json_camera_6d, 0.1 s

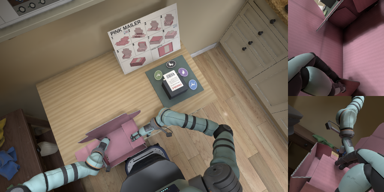R -19 225 953, -29 58 76, -89 12 -44, 78, tips 13 -6 104, 18 84 106, 4 84 105. L -216 262 985, -20 17 96, -39 89 -24, 0, tips 12 -33 104, 14 -41 105, 5 -38 53. Base. Camera 1940, 0 -27 -96
{"right": {"position": [-0.019, 0.225, 0.953], "rotation": [0.347, 0.803, -0.485, -0.891, 0.119, -0.439], "gripper": 0.078, "thumb": [0.013, -0.006, 0.104], "index": [0.018, 0.084, 0.106], "middle": [0.004, 0.084, 0.105]}, "left": {"position": [-0.216, 0.262, 0.985], "rotation": [0.898, 0.428, 0.106, -0.395, 0.887, -0.241], "gripper": 0.000, "thumb": [0.012, -0.033, 0.104], "index": [0.014, -0.041, 0.105], "middle": [0.005, -0.038, 0.053]}, "base": [0.000, 0.000, 0.000]}

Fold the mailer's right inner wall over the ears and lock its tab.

{"right": {"position": [-0.017, 0.231, 0.952], "rotation": [0.323, 0.793, -0.516, -0.896, 0.081, -0.436], "gripper": 0.077, "thumb": [0.013, -0.006, 0.104], "index": [0.018, 0.084, 0.106], "middle": [0.004, 0.084, 0.105]}, "left": {"position": [-0.216, 0.262, 0.987], "rotation": [0.897, 0.429, 0.105, -0.395, 0.886, -0.243], "gripper": 0.000, "thumb": [0.019, -0.070, 0.080], "index": [0.023, -0.007, 0.077], "middle": [0.005, -0.038, 0.053]}, "base": [0.000, 0.000, 0.000]}
